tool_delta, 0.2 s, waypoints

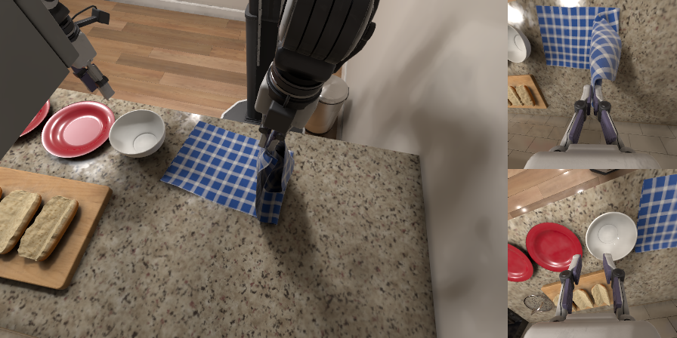R -355 438 433, 0 100 0, 89 0 -46, 37. L 31 353 236, -16 99 4, 93 16 -34, 3. Camera 632, 1 89 45, 100 -1 0

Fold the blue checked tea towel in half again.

R500500500500500499500 L504540493496500499503
